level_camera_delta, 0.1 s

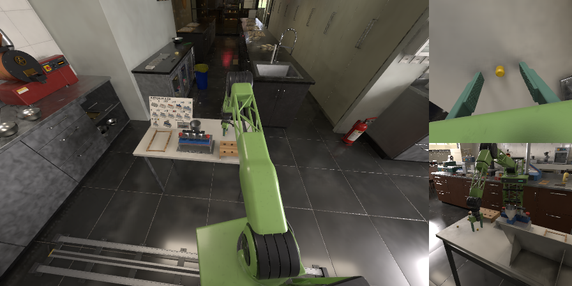R 105 921 1027, 0 100 0, -35 0 -94, 74. Base. Camera 938, 0 72 69, 100 0 0

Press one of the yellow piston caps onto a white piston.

R500513500500500500460 B500500500
